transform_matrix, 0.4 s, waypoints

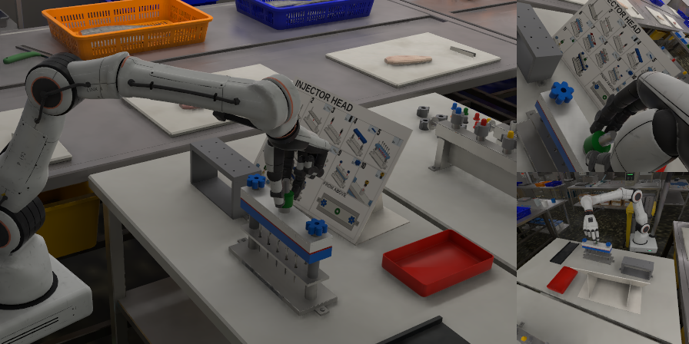R 479 -406 1057, 1 1 -100, 94 33 1, 24, tips 22 41 176, 34 86 178, 9 88 178, -14 61 80, -31 60 72. Base. Camera -518 -1332 1811, 62 63 -46, 72 -69 4
matrix: -0.332 0.943 0.007 0.479 0.943 0.332 0.006 -0.406 0.003 0.009 -1.000 1.057; gripper: 0.024; thumb: 0.022 0.041 0.176; index: 0.034 0.086 0.178; middle: 0.009 0.088 0.178; ring: -0.014 0.061 0.080; little: -0.031 0.060 0.072
base: 0.000 0.000 0.000

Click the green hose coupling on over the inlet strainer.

matrix: -0.332 0.943 0.007 0.477 0.943 0.332 0.006 -0.406 0.003 0.009 -1.000 1.048; gripper: 0.009; thumb: 0.025 0.069 0.167; index: 0.031 0.071 0.173; middle: 0.008 0.074 0.172; ring: -0.014 0.061 0.079
